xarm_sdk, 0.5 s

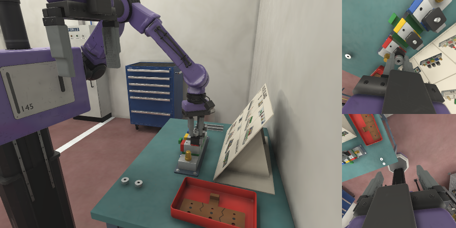R 477 -106 425, 0 0 -100, 0 -100 0, 94. L 518 301 128, 0 0 -100, 76 65 1, 25. Base. Camera 773 -366 468, -44 82 -35, 88 47 -2
right.set_servo_cartesian([477.2, -105.6, 424.5, -180.0, -0.1, -0.1])
right.set_gripper_position(850)
left.set_servo_cartesian([517.6, 301.3, 128.3, 179.6, -0.1, 130.4])
left.set_gripper_position(225)
base.move(0.0, 0.0, 0.0)

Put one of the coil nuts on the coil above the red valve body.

right.set_servo_cartesian([478.2, -105.2, 424.4, -180.0, -0.1, -0.1])
left.set_servo_cartesian([516.9, 301.2, 124.0, 180.2, 0.1, 59.7])
left.set_gripper_position(170)
base.move(0.2, -0.1, 0.0)
